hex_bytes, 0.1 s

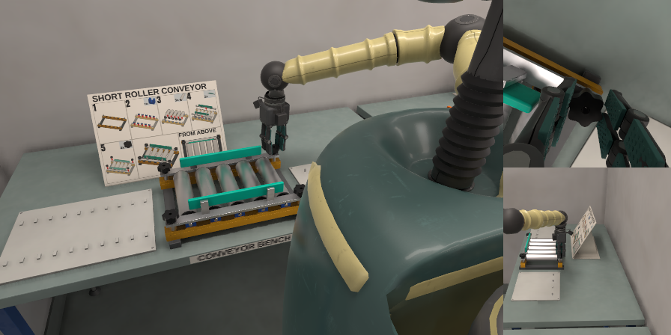R 63 559 953, 0 100 1, 89 0 45, 37. Base. Camera 659, -1 56 83, 100 2 0

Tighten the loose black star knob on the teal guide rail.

8077FD80180C7EBA8DC16800800800
